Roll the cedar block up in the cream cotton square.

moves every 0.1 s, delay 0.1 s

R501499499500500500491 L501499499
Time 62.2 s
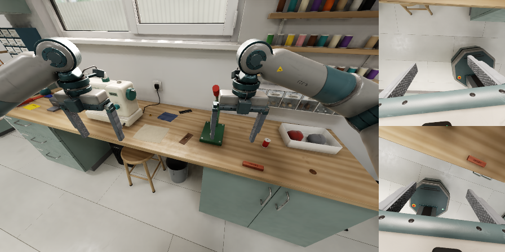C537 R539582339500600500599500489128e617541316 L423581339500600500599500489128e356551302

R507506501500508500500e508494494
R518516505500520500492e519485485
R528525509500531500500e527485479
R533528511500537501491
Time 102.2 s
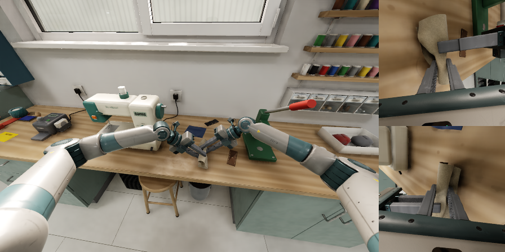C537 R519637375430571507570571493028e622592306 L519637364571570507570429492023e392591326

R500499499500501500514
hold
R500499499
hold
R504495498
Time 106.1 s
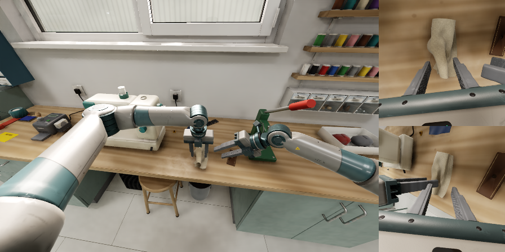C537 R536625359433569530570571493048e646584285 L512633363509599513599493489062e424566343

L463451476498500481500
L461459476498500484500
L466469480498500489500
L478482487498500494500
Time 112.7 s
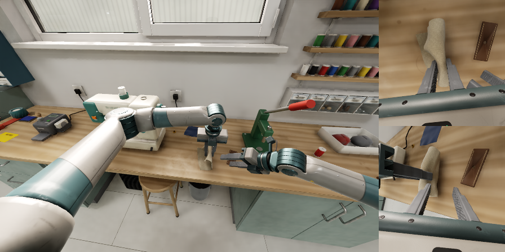C537 R545630352446566553574567492055e652589271 L526634365502599514599499490022e441570345

L497495500497500468500e431531488
L496495499496500460500e419543478
L495497499495500458500e417550469
L493500500495500460500
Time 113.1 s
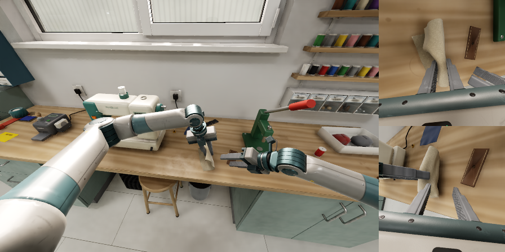C537 R545630352446566553574567492055e653589271 L526633365538592510592463490022e422578341

L490503501497500467500
L488507501498500475500
L487508501499500485500
L489508501
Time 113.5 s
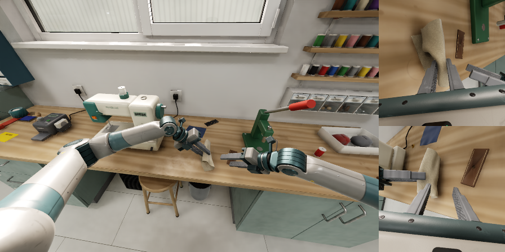C537 R545630352446566553574567492055e653589271 L523634365569572507573432492022e400594329

L492505501
hold
L498501499
hold
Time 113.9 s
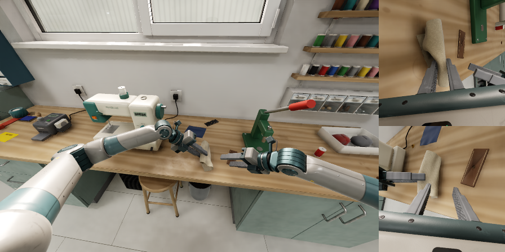C537 R545630352446566553574567492055e653589271 L520636365571570506570429492022e396597325

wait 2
R497500504498498501500 L501500499
R494501511495495501504 L504500498
R489502521491491502500 L508500498
R485502528488488503500 L511500498
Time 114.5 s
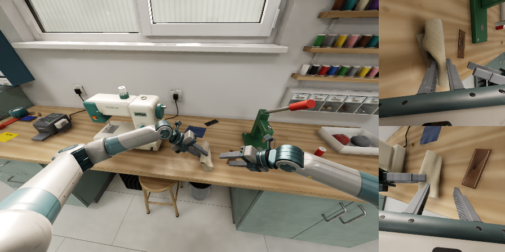C537 R544630354444567549574567492059e652588273 L521637365571570507570429492022e396598326

R482501533486486504500 L511499498
R482500535485485504500 L509499498
R482499533485486504500 L505498498
R483499530487487504503 L502498499
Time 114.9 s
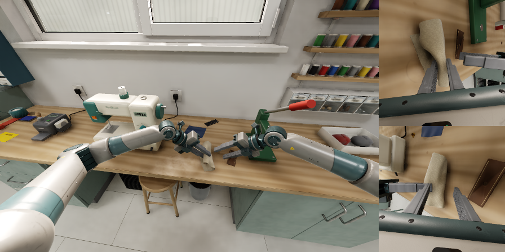C537 R538632366435571527572569493059e645586286 L525637365571570506570429493022e399598327

R486498523489489503500
R488500518492492502495 L500499499
R486507510495495501500
R482515505
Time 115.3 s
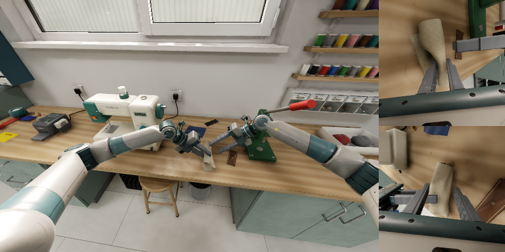C537 R533632374430571508570571493062e631587301 L525637365571570507570429492022e400598327

R481517502500500500506
R483515501500500500490
R488509500500501500488
R493504500
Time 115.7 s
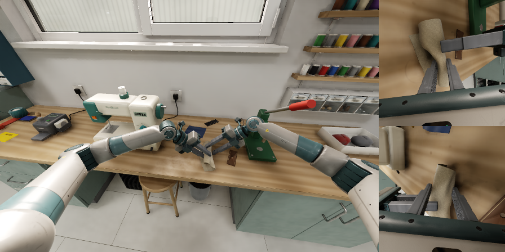C537 R528637375430571507570571493046e628589303 L525637365571570506570429492022e400598327

hold
hold
R499498499
R499498499501500500490
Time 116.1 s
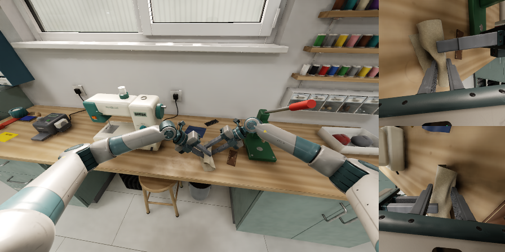C537 R526638375430571507570571492046e627590303 L525637365571570506570429492022e400598327

R499499499501500500490
R500499499500500500490
hold
R500499499500500500496
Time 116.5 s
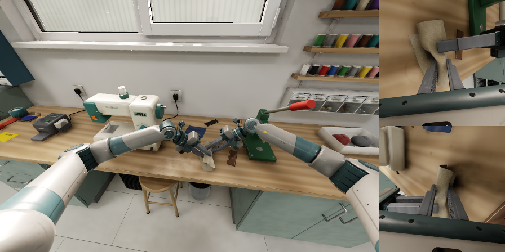C537 R526638375430571508570571492029e627590303 L525637365571570506570429492022e400598327

hold
hold
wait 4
Re495507501
Re492516499
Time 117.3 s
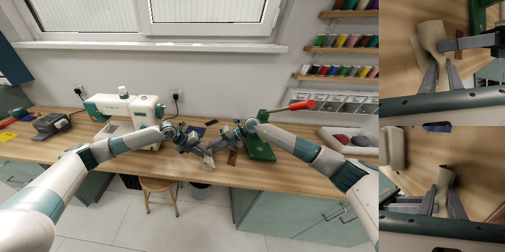C537 R526638375430571508570571492029e627590303 L525637365571570507570429492022e400598327

Re489525497
Re487529496
Re486529496
Re486526497
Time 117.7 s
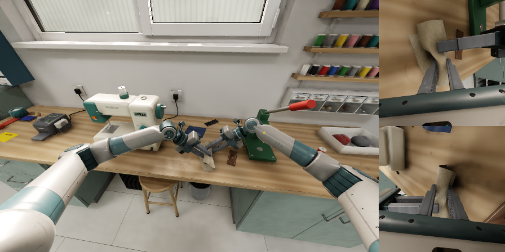C537 R526638375430571508570571492029e624597302 L525637365571570507570429492022e400598327

hold
hold
hold
hold
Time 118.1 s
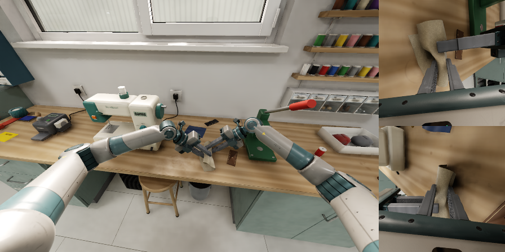C537 R526638375430571508570571492029e621603301 L525637365571570506570429492022e400598327

hold
L499498499500500500514
hold
hold
hold
